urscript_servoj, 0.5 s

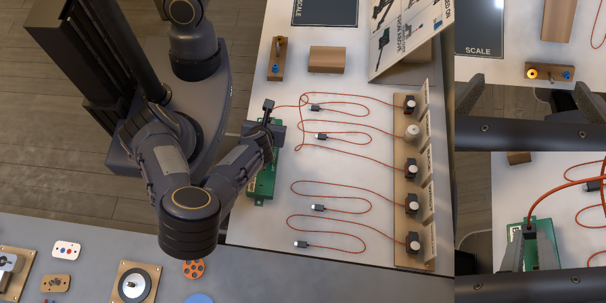R joints 40 46 42 136 -28 11 -65, 302 -45 81, -1 70 -72, 100 -5 -6, 15. L joints 3 3 -1 104 -21 73 2, 379 305 281, 0 0 -100, 0 -100 0, 110. Torso joints 530. Base. Camera 421 -554 1009, -21 40 -89, 97 17 -15
servoj([0.6978, 0.8106, 0.7369, 2.3691, -0.4806, 0.1973, -1.1379]) # right
rq_move(221) # right
servoj([0.0464, 0.0580, -0.0188, 1.8103, -0.3645, 1.2701, 0.0436]) # left
rq_move(0) # left
set_torso([0.530])
set_base([0.000, 0.000, 0.0000])

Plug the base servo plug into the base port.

servoj([0.7638, 0.9133, 0.7358, 2.3602, -0.5571, 0.1620, -1.2397]) # right
rq_move(255) # right
servoj([0.0459, 0.0575, -0.0186, 1.8111, -0.3656, 1.2700, 0.0447]) # left
